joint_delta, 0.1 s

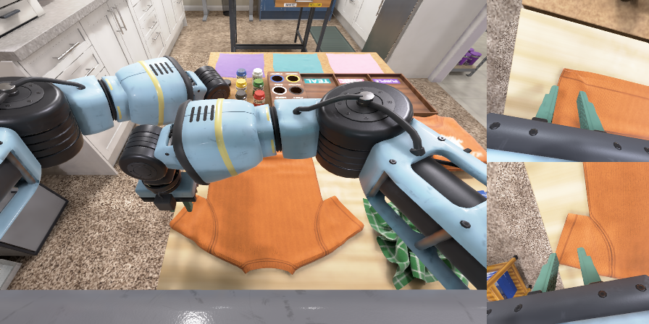R joints 117 -14 -103 78 91 -77 92, 406 155 817, 0 0 -100, 0 -100 0, 32. L joints 117 11 -106 63 83 -66 55, 665 75 815, 26 0 -97, 0 -100 0, 32. Torso joints 378. Base. Head 0 53. Camera 199 0 1272, 61 0 -80, 0 -100 0

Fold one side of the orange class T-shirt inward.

R493499495497494505499500 L494495500488499503494500 B500500500
